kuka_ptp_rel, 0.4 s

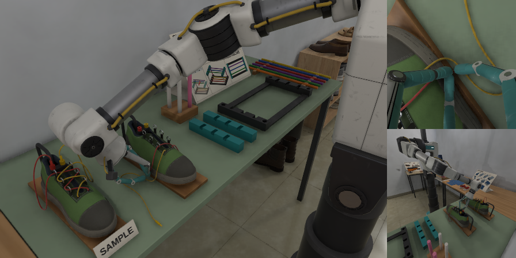R joints 70 -13 -114 58 80 -99 57, 505 34 832, -10 -57 -82, 92 26 -29, 3, tips 0 -5 200, 10 6 199, -7 0 198. Torso joints 482. Camera -10 487 1419, 51 -67 -54, -80 -61 1

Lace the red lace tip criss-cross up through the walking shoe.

PTP_REL {A1 0.33, A2 -0.52, A3 0.49, A4 -0.43, A5 0.18, A6 -0.60, A7 -0.18}
GRIP(0.0)
